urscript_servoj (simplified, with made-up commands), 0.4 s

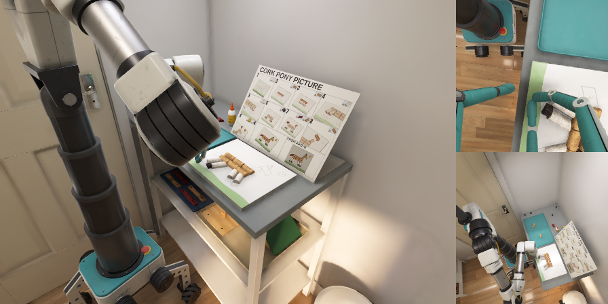R joints -7 58 -41 142 34 -91 92, 259 -249 48, 0 0 -100, 87 -50 0, 21, tips 0 -38 199, 6 3 200, -6 4 200. Torso joints 545. Base. Camera -180 -805 532, 61 57 -55, 68 -73 0
servoj([-0.1199, 1.0180, -0.7180, 2.4757, 0.5928, -1.5864, 1.6037])
rq_move(224)
set_thumb([0.000, -0.038, 0.199])
set_index([0.006, 0.003, 0.200])
set_middle([-0.006, 0.004, 0.200])
set_torso([0.545])
set_base([0.000, 0.000, 0.0000])

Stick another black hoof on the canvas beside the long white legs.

servoj([-0.1056, 1.0027, -0.7255, 2.4780, 0.5943, -1.6071, 1.6072])
rq_move(225)
set_thumb([0.000, -0.037, 0.199])
set_index([0.005, 0.003, 0.200])
set_middle([-0.005, 0.003, 0.200])
